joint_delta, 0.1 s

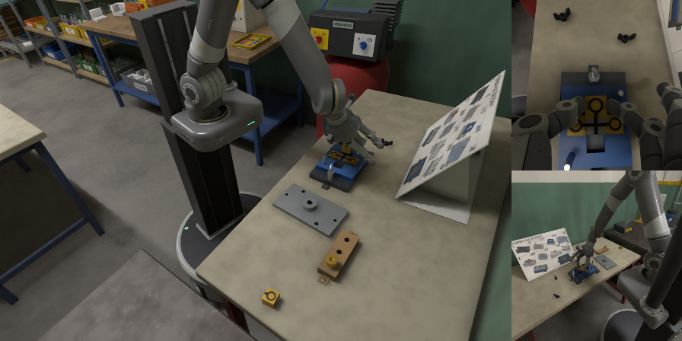R joints -17 22 5 127 44 41 -45, 433 292 87, -5 51 -86, 99 15 3, 26, tips 0 -27 175, 30 95 176, 0 22 177, -30 95 176. Torso joints 710. Base. Camera 907 -425 725, -62 43 -66, 64 76 -10

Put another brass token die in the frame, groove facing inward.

R499503501499502497501485t500518493i500500500m500473489r500500500 B500500500
